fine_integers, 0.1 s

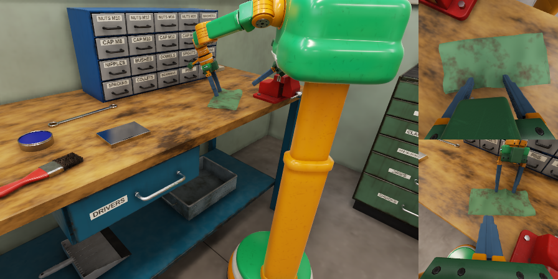R 237 145 987, 23 69 -68, 95 -30 1, 0. L 353 292 906, -10 -40 -91, -97 24 1, 63. Camera -830 361 1293, 88 -3 -48, -1 -100 4
23749,14513,98730,-20289,-15006,-8903,0,35323,29169,90556,17195,-21886,3584,6284

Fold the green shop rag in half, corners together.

23717,14504,98729,-20282,-15007,-8905,49,35365,29326,90092,17213,-21931,3571,6284
